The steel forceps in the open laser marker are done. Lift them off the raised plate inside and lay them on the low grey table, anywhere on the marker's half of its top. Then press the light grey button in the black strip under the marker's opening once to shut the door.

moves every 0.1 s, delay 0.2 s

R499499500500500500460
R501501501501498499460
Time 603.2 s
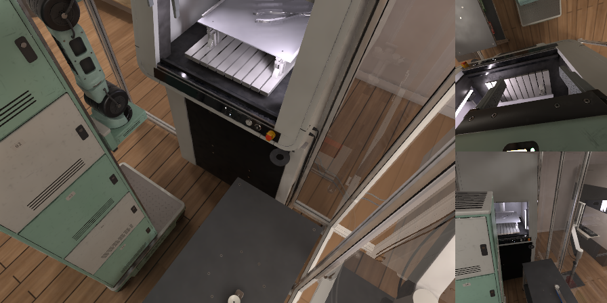C557 R444655500500600500418500557110e384616443

R504504502502495498460
R509508503503491497500
R514512506504487496500
R517514507505485494460
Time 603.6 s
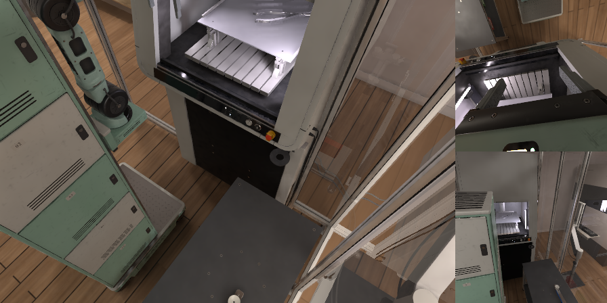C557 R446657501502600502415501553102e384616443

R518515507505483493470
R518515507505483492500
R519515508504483491500
R519515507503483491500
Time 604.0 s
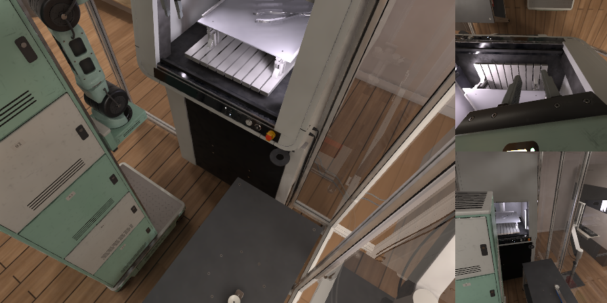C557 R454664504510599511404506529040e384616442

R519515507502483490500
R519515507501484490500
R518515507501484489500
R518515507500484489500
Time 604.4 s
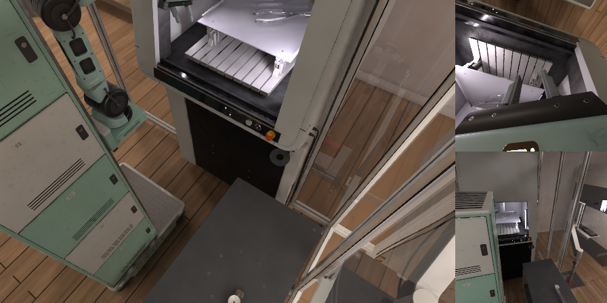C557 R462670507518597517402517508040e385616443

R518514507499484488500
R519514507498485488500
R519514506498485488500
R519514506497485488500
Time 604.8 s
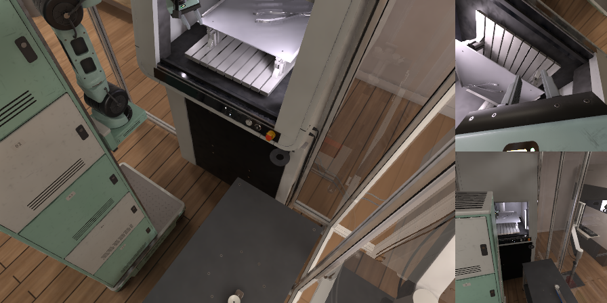C557 R470677510529593522407533484040e386616444

R519514506496486487500
R520513508495486487500
R520511509494486488500
R521511509493487488500
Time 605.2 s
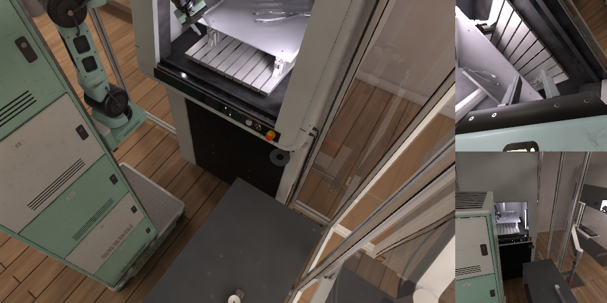C557 R479683513541588524420547463040e388616447

R522511510493487488500
R523509511492487488500
R525508513491487488500
R526507514491487489500
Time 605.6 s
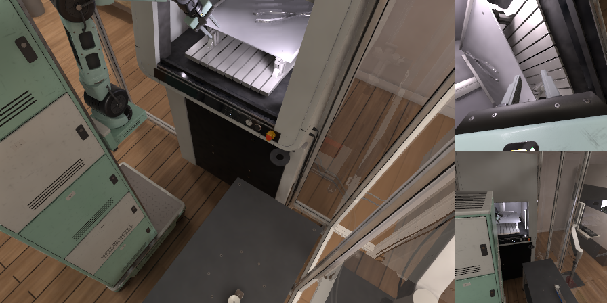C557 R489688517550583525438554443040e392616453

R527506514491487489500
R528505516490487489500
R529504518490488489500
R530503519489488489500
